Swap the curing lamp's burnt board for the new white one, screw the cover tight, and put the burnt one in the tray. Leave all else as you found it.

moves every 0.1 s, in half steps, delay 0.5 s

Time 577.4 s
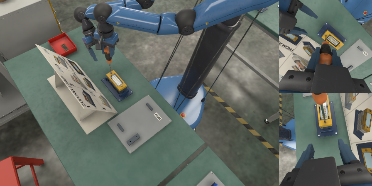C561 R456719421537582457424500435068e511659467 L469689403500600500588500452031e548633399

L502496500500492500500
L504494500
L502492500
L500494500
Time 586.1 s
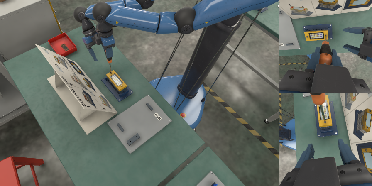C561 R456719421537582457424500435068e511659467 L469689403501600499470502595031e548632399

L502510500500552500500
L502510500500554500500
L500510500500554498500
L500510500500552498500
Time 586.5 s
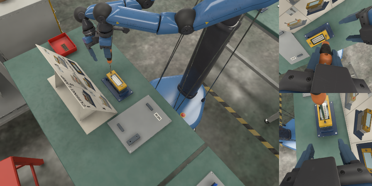C561 R456719421537582457424500435068e511659467 L469689403500600499510501599031e548633399

L504510500500552500500
L502510498502554500500
L502510496502554500500
L504510500500552500500
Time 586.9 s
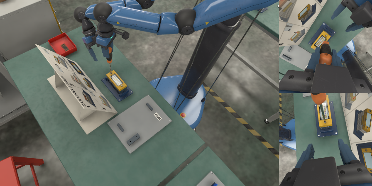C561 R456719421537582457424500435068e511659467 L468689403500600499548501588031e548633399

L502510500500554500500
L500510500500554498500
L500508500500552498500
L502510500500552500500
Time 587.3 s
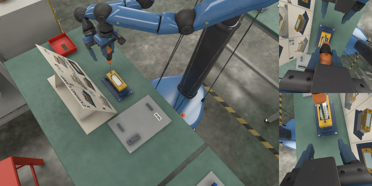C561 R456719421537582457424500435068e511659467 L469689403500600500578500562031e548633399

L502510500500554500500
L502510500500554500500
L504510500500552500500
L504510500500552500500
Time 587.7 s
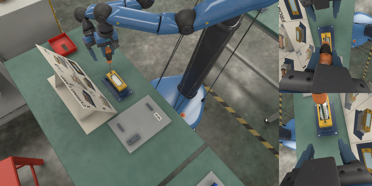C561 R456719421537582457424500435068e511659467 L468689403500600500596500527031e548633399

L504510500500554500500
L500510500500554498500
L500510500500554498500
L504504496502540500500
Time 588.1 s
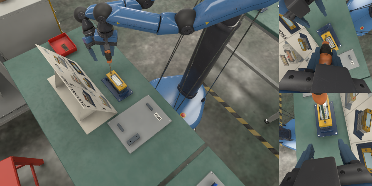C561 R456719421537582457424500435068e511659467 L469689403499600500599500487031e548633399

L504500496502514500500
L500498500500496498500
L500498502498492498500
L504498502498494500500
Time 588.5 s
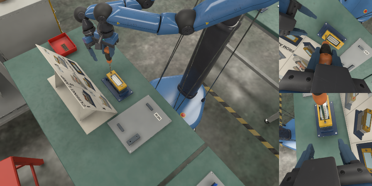C561 R456719421537582457424500435068e511659467 L469689403500600500586500449031e548633399

L502496500500496500500
L502494498
L500492498
hold
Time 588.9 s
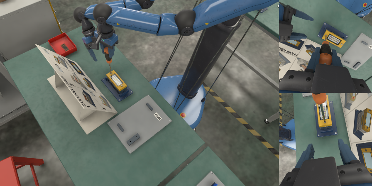C561 R456719421537582457424500435068e511659467 L469689403500600501584500446031e548633399

hold
hold
hold
L502498500
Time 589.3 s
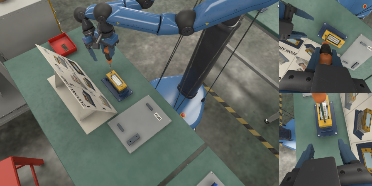C561 R456719421537582457424500435068e511659467 L469688403500600501585500448031e549633399

hold
L502498500
L502498500500480500500
L500498502498446500500
L500498502498424500500
L500498500500418500500
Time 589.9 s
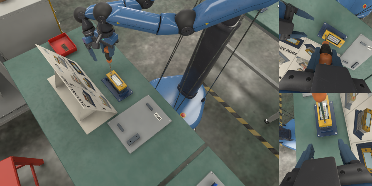C561 R456719421537582457424500435068e511659467 L469688403500600501585500448031e549633399

L502500498500418500500
L502500498500418500500
L500498500500416500500
L500498500500416500500
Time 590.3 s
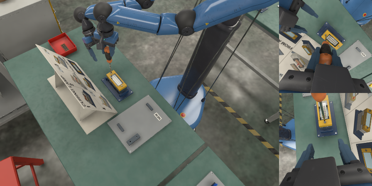C561 R456719421537582457424500435068e511659467 L469688403500600500598500480031e549634399

L500498504498416500500
L502500504498418500500
L502498498500418500500
L502498498500416500500
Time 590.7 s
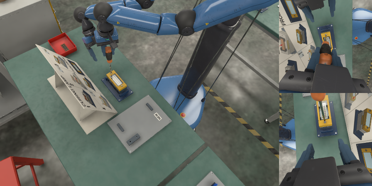C561 R456719421537582457424500435068e511659467 L469688403500600500591500543031e549634399

L500498498500416500500
L500500500500416500500
L500498500500416500500
L500498500500418500500
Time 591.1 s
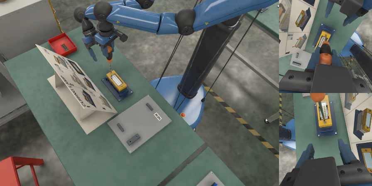C561 R456719421537582457424500435068e511659467 L469688403500600499547501588031e549634399

L500498500500418500500
L500500502498416500500
L502500502498416500500
L502498500500416500500
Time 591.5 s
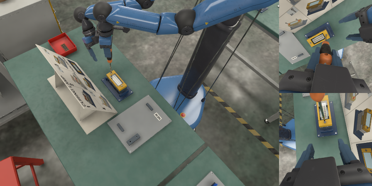C561 R456719421537582457424500435068e511659467 L469688403501600499485501599031e548633399

L500498500500436500500
L500498500500470500500
hold
hold
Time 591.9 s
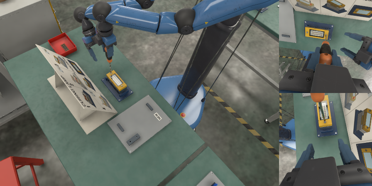C561 R456719421537582457424500435068e511659467 L469688403501600499429502570031e548633399

hold
hold
hold
L500500500
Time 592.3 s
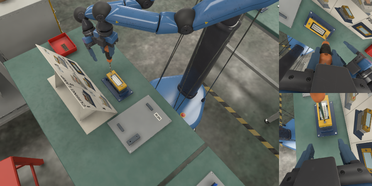C561 R456719421537582457424500435068e511659467 L469688403502600500411502546031e548632399

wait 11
L500500502
hold
hold
hold
hold
hold
hold
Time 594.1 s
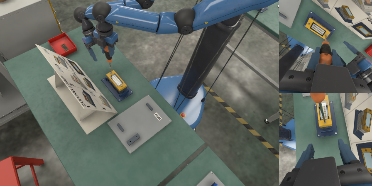C561 R456719421537582457424500435068e511659467 L469688403502600500411502546031e548632399

hold
L500502500
L500504500
L502504500
L500504500
L500506500
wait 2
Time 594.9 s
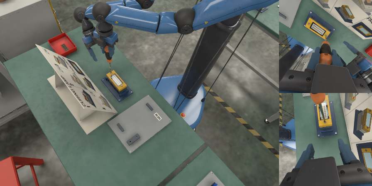C561 R456719421537582457424500435068e511659467 L469689403502600500411502546031e548632399

hold
hold
L500504500
hold
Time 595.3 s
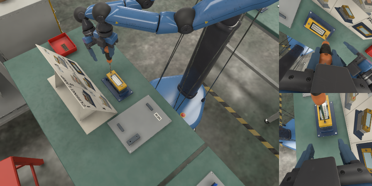C561 R456719421537582457424500435068e511659467 L469689403502600499411502547031e547632399

L500506500
hold
L502508500
hold
L500510500500512500500
L502510500500532500500
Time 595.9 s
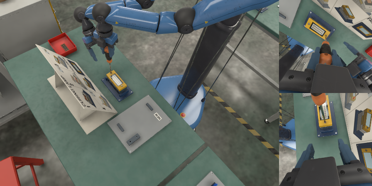C561 R456719421537582457424500435068e511659467 L469689403502600499411502546031e547632399

L502508500500546500500
L502508498502552500500
L502510498502554500500
L502510500500554500500
L502510500500552500500
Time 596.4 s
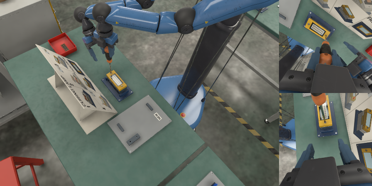C561 R456719421537582457424500435068e511659467 L469689403502600499415502553031e547632399

L502508500500552500500
L498508500500554498500
L500510500500554498500
L502510500500552500500
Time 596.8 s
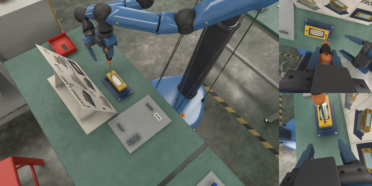C561 R456719421537582457424500435068e511659467 L469689403501600499442501581031e548632399

L502510498502552500500
L502510496502554500500
L502508500500554500500
L502510500500552500500
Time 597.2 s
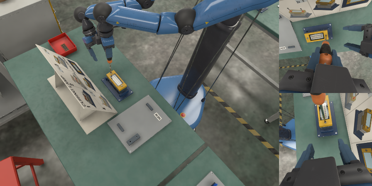C561 R456719421537582457424500435068e511659467 L468689403501600499478501598031e547632399

L502510500500552500500
L502510500500552500500
L502508500500554500500
L502510500500554500500
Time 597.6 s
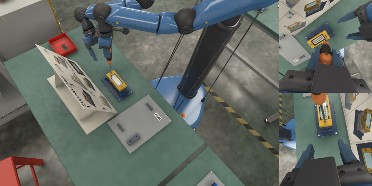C561 R456719421537582457424500435068e511659467 L469689403500600499518500598031e548633399

L500510500500552498500
L500510500500552498500
L502508500500554500500
L502510500500554500500
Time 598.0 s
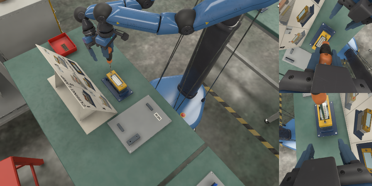C561 R456719421537582457424500435068e511659467 L469689403500600499554501584031e548633399

L502510496502552500500
L502510496502552500500
L502510500500554500500
L502510502498554500500
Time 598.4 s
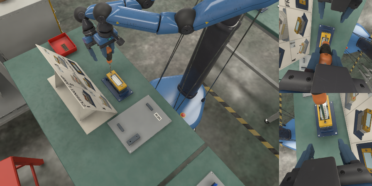C561 R456719421537582457424500435068e511659467 L468689403500600499583500556031e548633399

L502508500500552500500
L502510500500552500500
L500510500500554498500
L500508500500554498500
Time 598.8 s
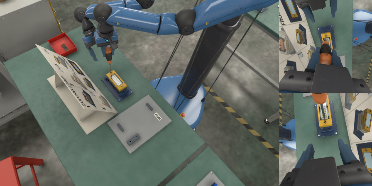C561 R456719421537582457424500435068e511659467 L469689403500600500598500519031e548633399

L502508500500552500500
L502504500500538500500
L502500500500514500500
L502498500500498500500
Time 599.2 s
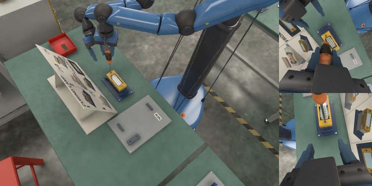C561 R456719421537582457424500435068e511659467 L469689403499600500598501479031e548633399

L502498500500492500500
L502496500500492500500
L502494500
L502494500
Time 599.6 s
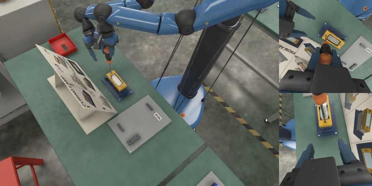C561 R456719421537582457424500435068e511659467 L469689403500600500586500450031e549634399

L502494500
hold
L500498500
L500498500
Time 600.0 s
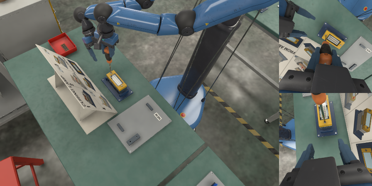C561 R456719421537582457424500435068e511659467 L469689403499600500589501454031e549634399

hold
hold
hold
hold
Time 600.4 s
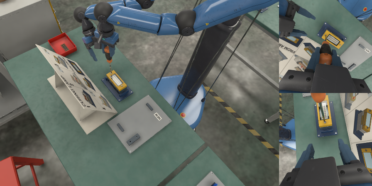C561 R456719421537582457424500435068e511659467 L469688403500600500589500454031e549634399

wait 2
L502498500500480500500
L502498500500446500500
L500500500500424500500
L500500500500418500500
L502498500500418500500
L498498498500418498500
L498500498500416498500
